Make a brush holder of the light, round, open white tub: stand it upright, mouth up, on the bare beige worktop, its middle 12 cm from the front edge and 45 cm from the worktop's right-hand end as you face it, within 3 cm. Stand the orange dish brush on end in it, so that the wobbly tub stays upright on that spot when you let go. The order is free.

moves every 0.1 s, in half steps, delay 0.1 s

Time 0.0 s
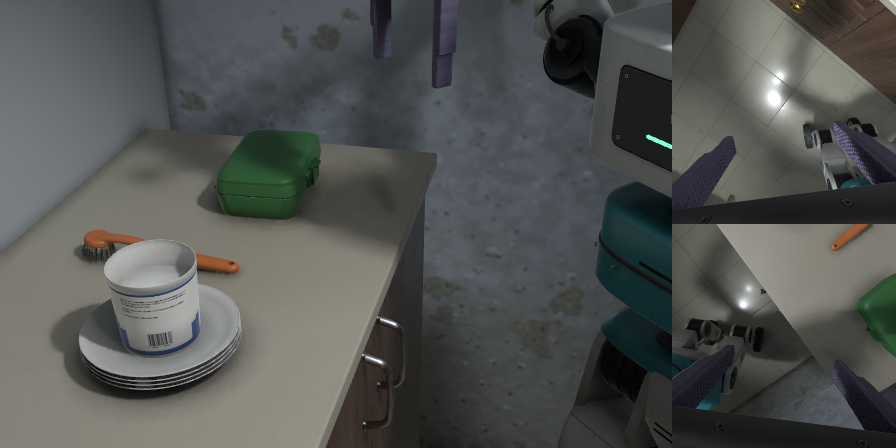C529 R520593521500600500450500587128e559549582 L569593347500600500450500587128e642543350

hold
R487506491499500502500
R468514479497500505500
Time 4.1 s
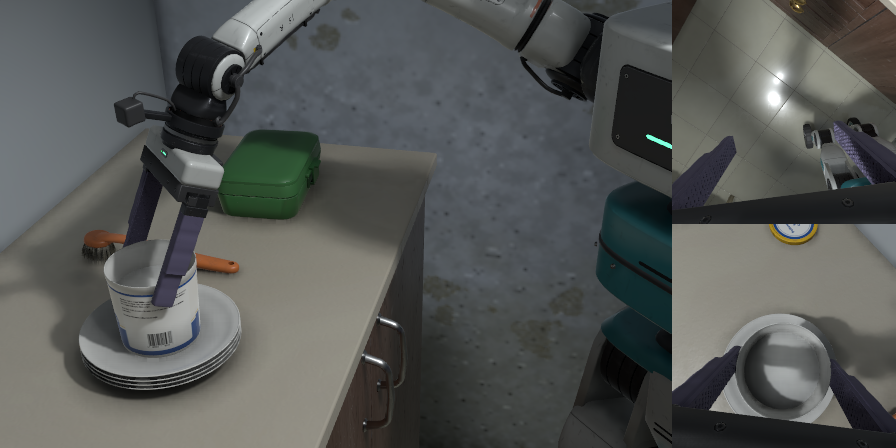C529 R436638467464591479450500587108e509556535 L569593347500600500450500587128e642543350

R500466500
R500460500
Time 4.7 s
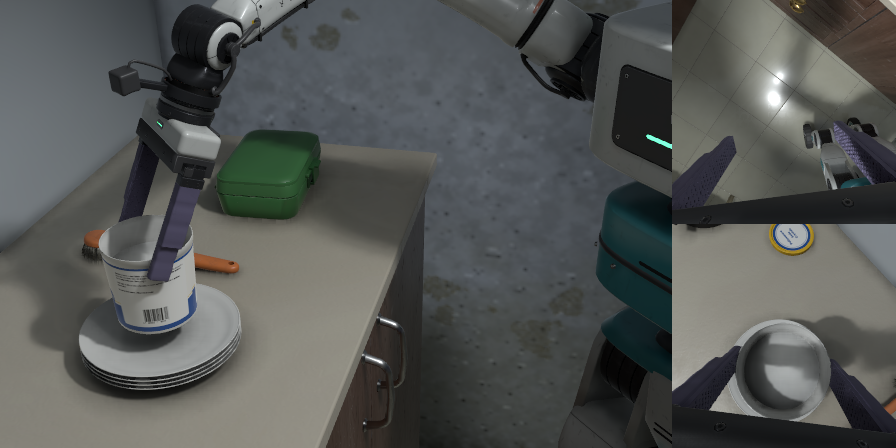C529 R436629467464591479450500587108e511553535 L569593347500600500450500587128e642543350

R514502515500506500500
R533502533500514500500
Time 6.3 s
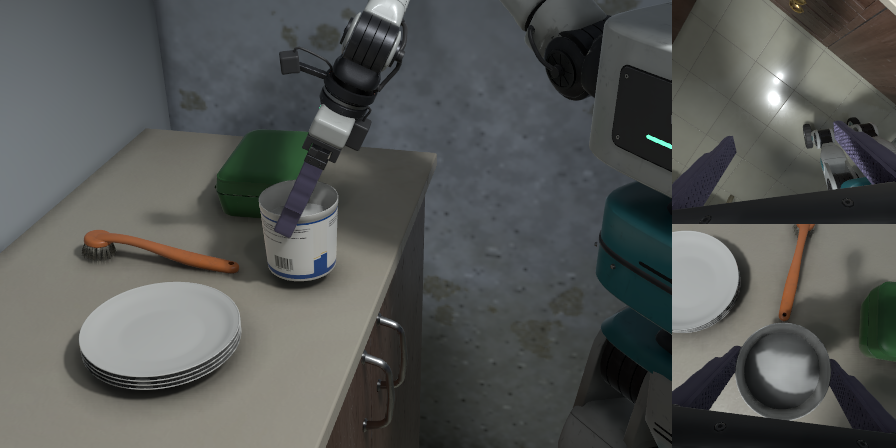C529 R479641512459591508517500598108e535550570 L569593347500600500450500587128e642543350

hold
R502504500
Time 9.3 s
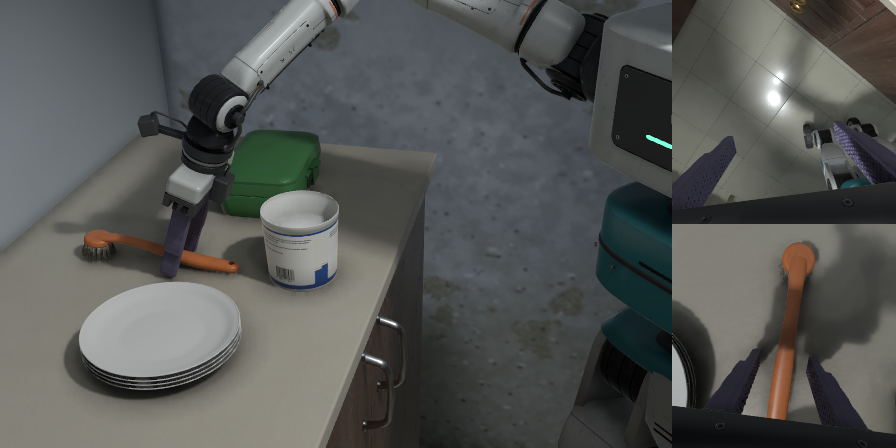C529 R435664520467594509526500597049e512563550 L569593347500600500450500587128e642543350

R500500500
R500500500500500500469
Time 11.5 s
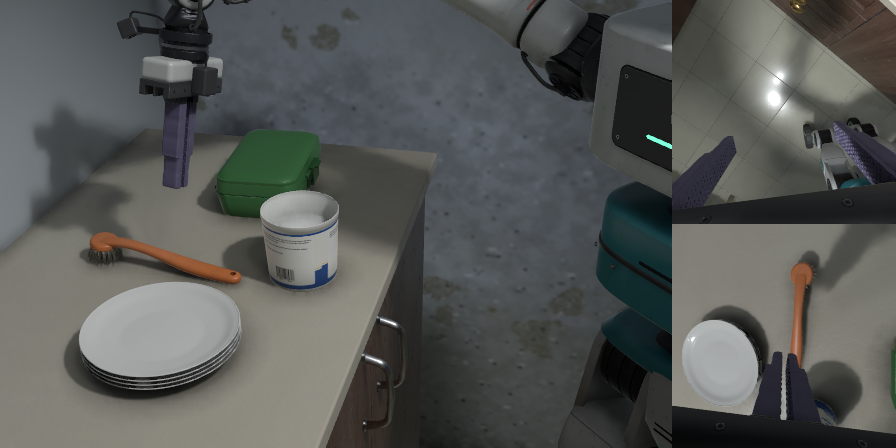C529 R438634516484597482538523590028e517560558 L569593347500600500450500587128e642543350

R499582494532494504538
R501578496530496505500
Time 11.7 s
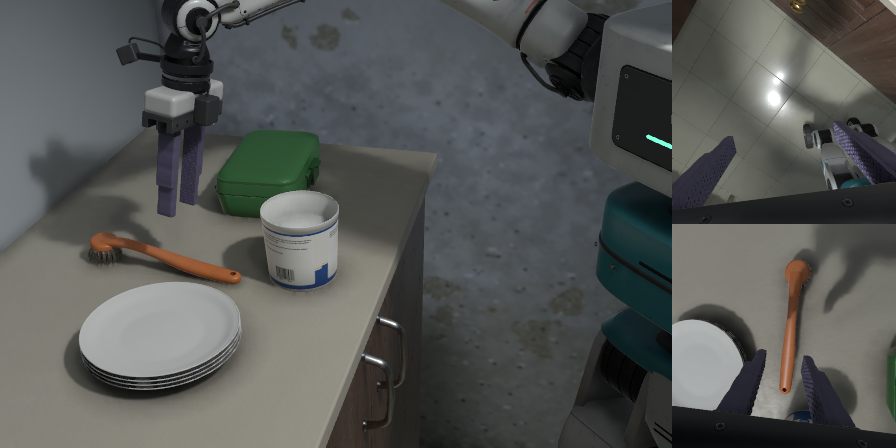C529 R438641515483598491536514592057e516560555 L569593347500600500450500587128e642543350

R501560496524496504500
R499540496517496504500
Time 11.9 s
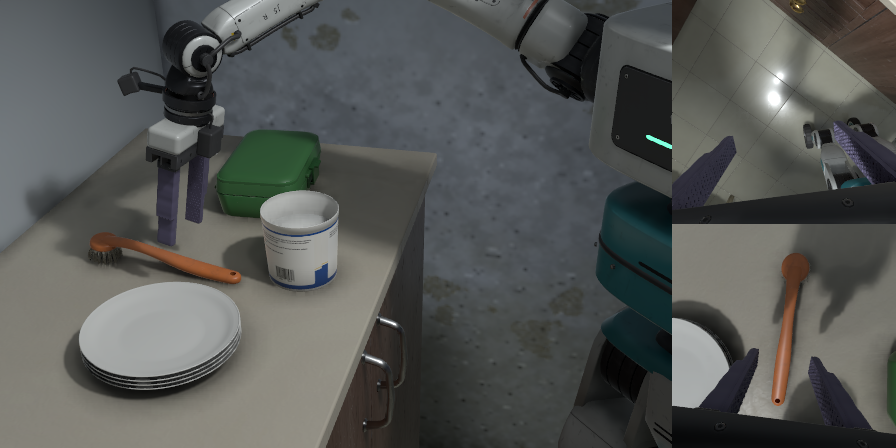C529 R438650515482598502535505594066e513559550 L569593347500600500450500587128e642543350

R500518498
R502506500
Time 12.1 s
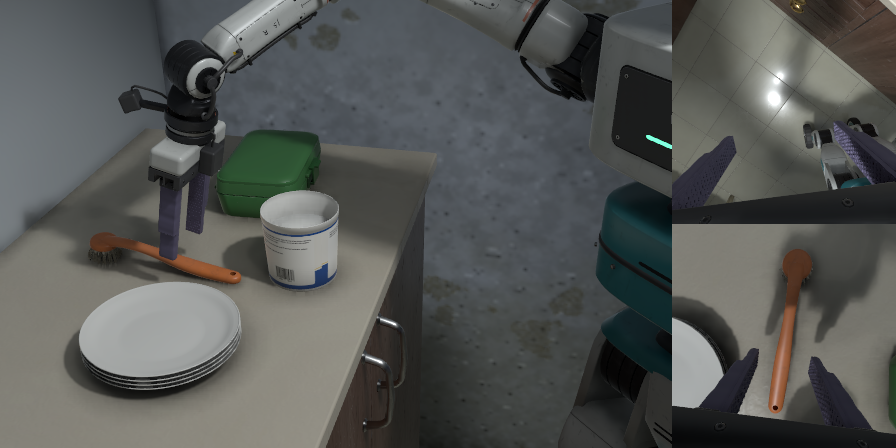C529 R438653514481598507533500594066e511559545 L569593347500600500450500587128e642543350

R500500502
hold
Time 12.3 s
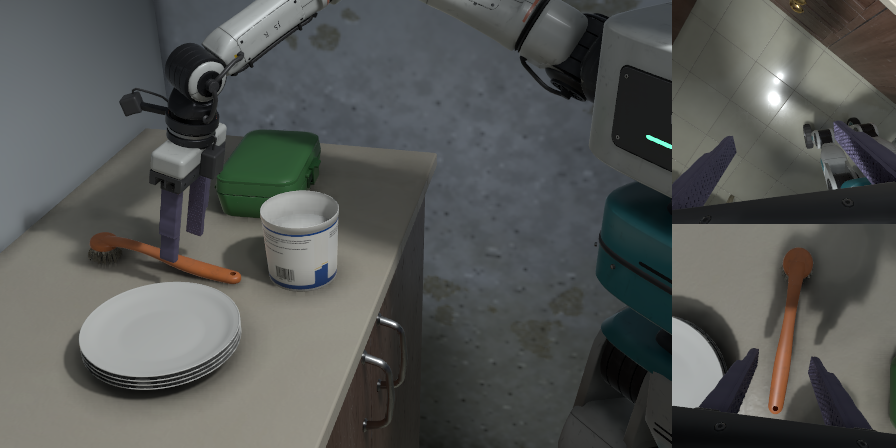C529 R438654514480598507533500594066e511559545 L569593347500600500450500587128e642543350

hold
hold
R498514500
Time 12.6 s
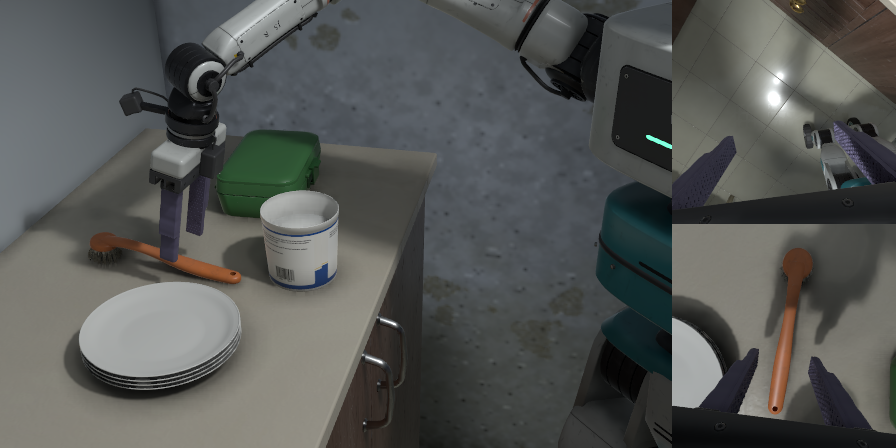C529 R438653514480598507533500594066e511559545 L569593347500600500450500587128e642543350

R496530501
R494538501
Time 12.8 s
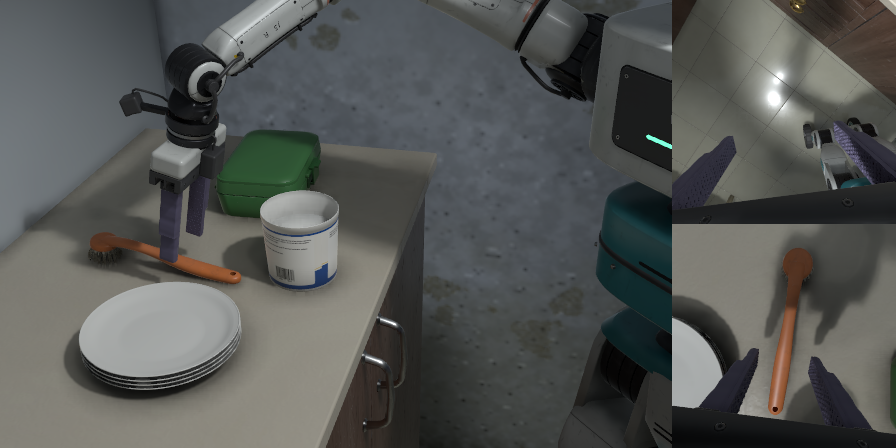C529 R438655514480598507533500594066e511560545 L569593347500600500450500587128e642543350

R496536501500500500470
R498532500
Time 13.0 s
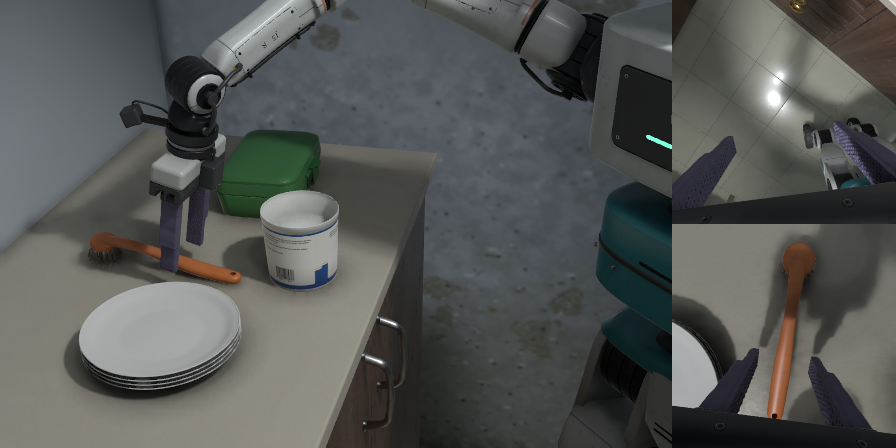C529 R437659514481598507533500594066e510562544 L569593347500600500450500587128e642544350

R500526500
R500514500
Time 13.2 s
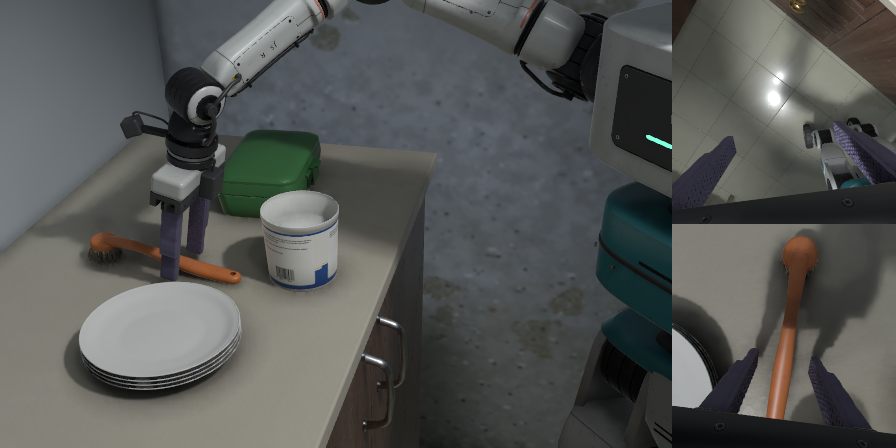C529 R437662515481598507533500594066e509564543 L569593347500600500450500587128e642544350

R500504500
hold
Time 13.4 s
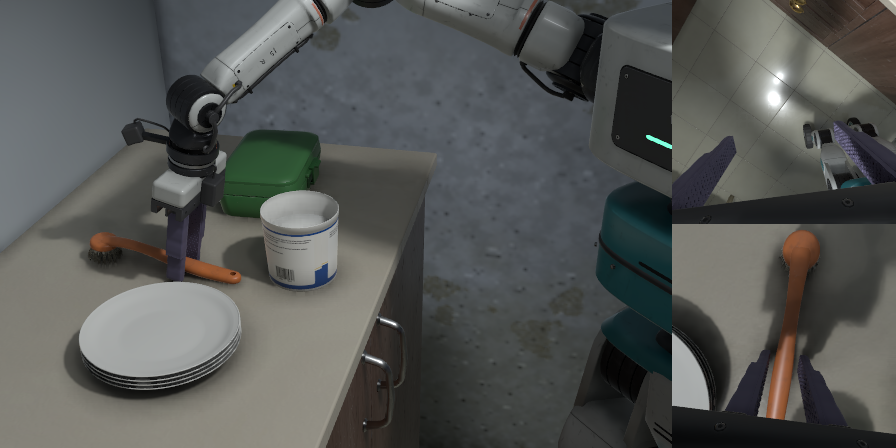C529 R437664515481598507533500594036e508564543 L569593347500600500450500587128e642544350

R500500500500500500479
hold
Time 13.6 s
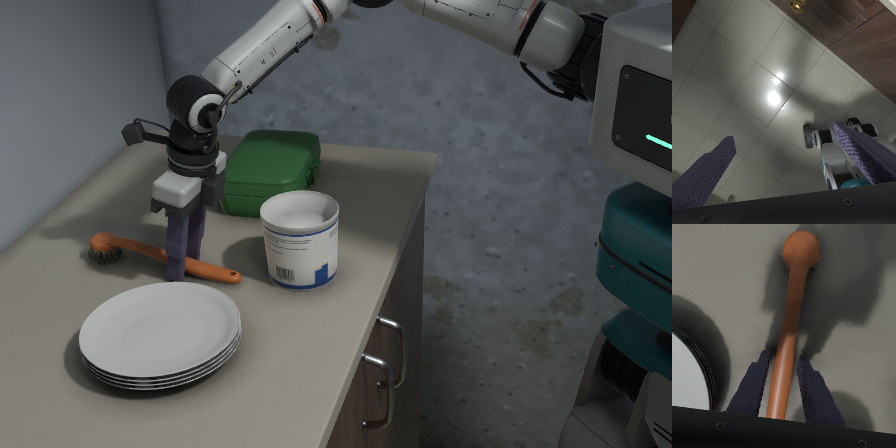C529 R437664515481598507533500594036e508564543 L569593347500600500450500587128e642544350

hold
hold
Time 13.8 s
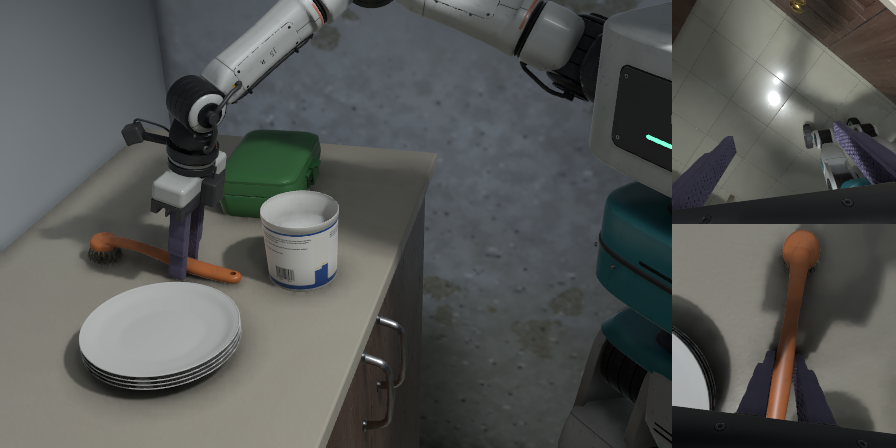C529 R437664515481598507533500594024e508564543 L569593347500600500450500587128e642544350

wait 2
R501478498493504498500
R502454493485508498500
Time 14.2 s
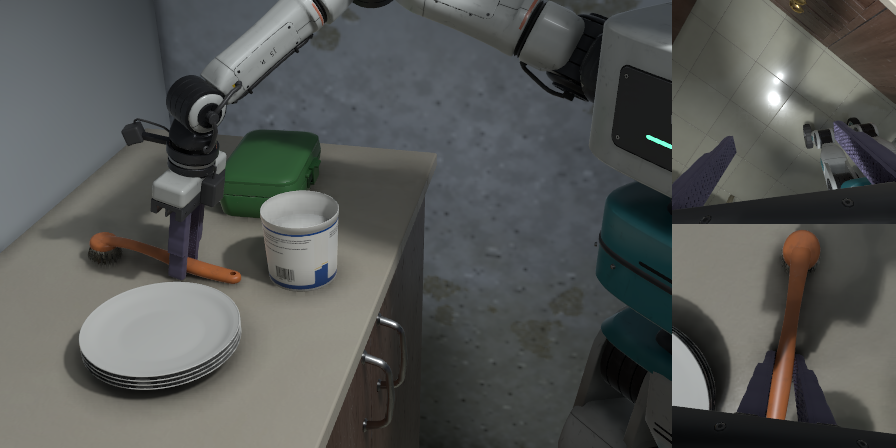C529 R437664515481598506534500594024e508564543 L569593347500600500450500587128e642544350

R502430491476510496500
R501412489469512493500
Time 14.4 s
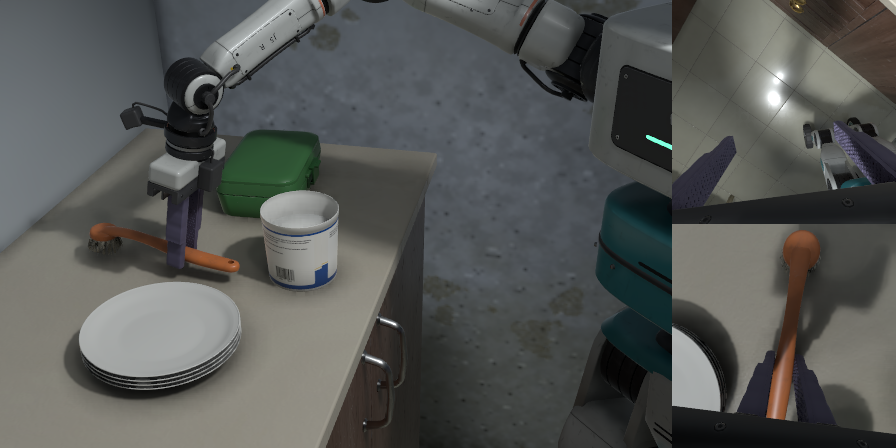C529 R438658514482598500537507593024e510563546 L569593347500600500450500587128e642544350

R501404489467514492500
R501404489467512494500
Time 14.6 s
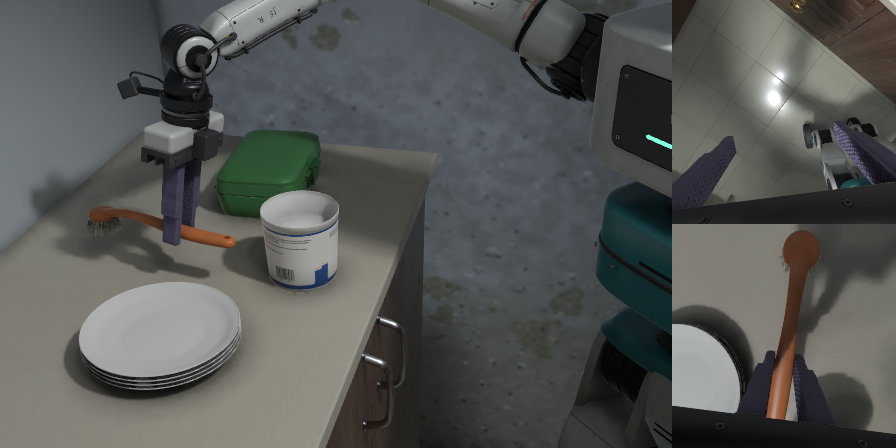C529 R438647512485598488542517589024e513562551 L569593347500600500450500587128e642544350

R504408491467512494500
R510414491467514494500
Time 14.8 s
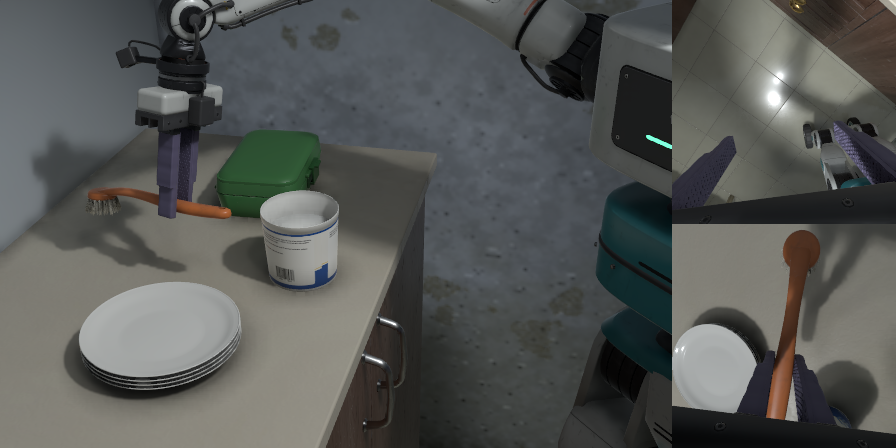C529 R438637511486596477547527584024e515562555 L569593347500600500450500587128e642544350

R518424491467514494500
R524434490467514492500
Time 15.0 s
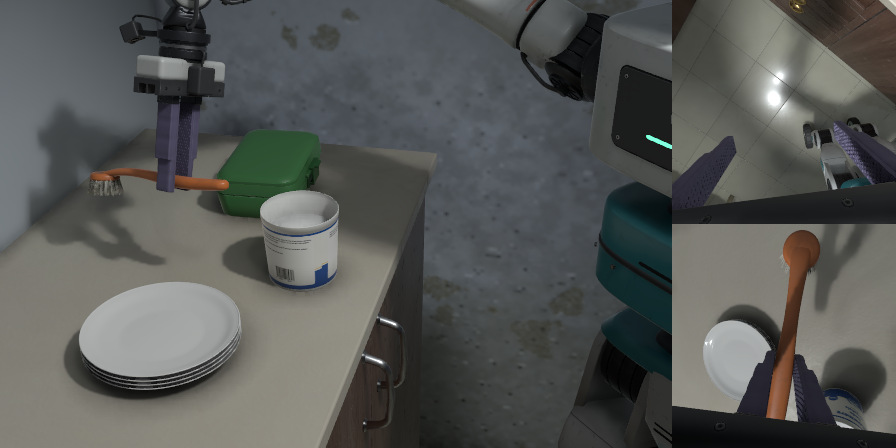C529 R439627511487593465552536577024e518561559 L569593347500600500450500587128e642544350

R534446489467512492500
R543456489467512494500
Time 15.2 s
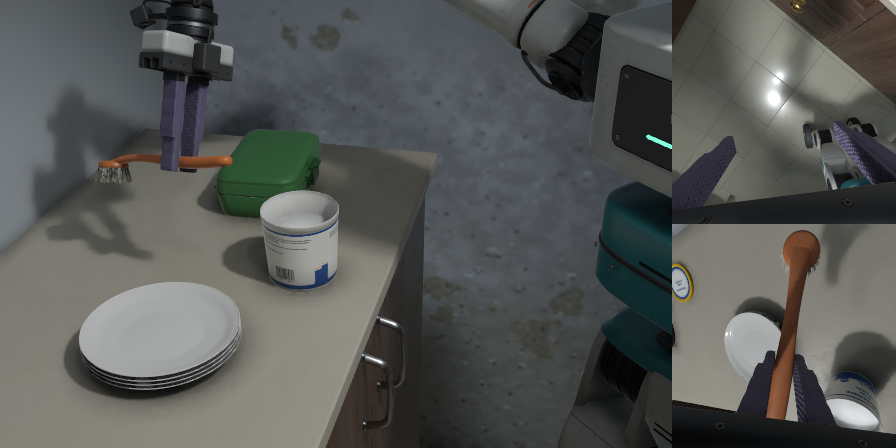C529 R442620509488588454557544569024e521563564 L569593347500600500450500587128e642544350

R551466491466514494500e544560567
R558472492465514492500e545582565
